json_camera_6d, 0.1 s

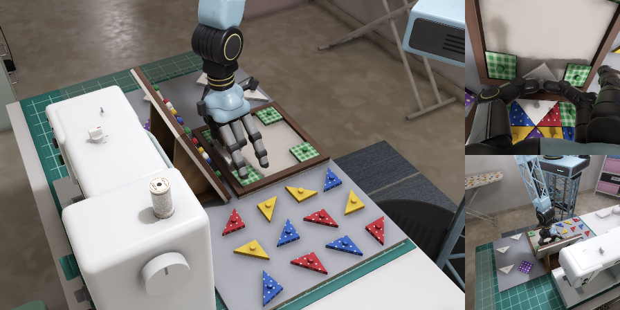R -13 -23 1177, 6 77 64, 57 50 -65, 6, tips 0 -18 158, 30 108 169, 0 11 160, -30 109 170. Camera 863, -2 -72 -69
{"arm": {"position": [-0.013, -0.023, 1.177], "rotation": [0.817, -0.409, 0.406, 0.573, 0.497, -0.652], "gripper": 0.006, "thumb": [0.000, -0.018, 0.158], "index": [0.030, 0.108, 0.169], "middle": [0.000, 0.011, 0.160], "ring": [-0.030, 0.109, 0.170]}}

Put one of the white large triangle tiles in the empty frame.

{"arm": {"position": [-0.014, -0.021, 1.178], "rotation": [0.813, -0.410, 0.413, 0.579, 0.499, -0.644], "gripper": 0.000, "thumb": [0.000, -0.016, 0.157], "index": [0.030, 0.108, 0.169], "middle": [0.000, 0.008, 0.158], "ring": [-0.030, 0.109, 0.169]}}
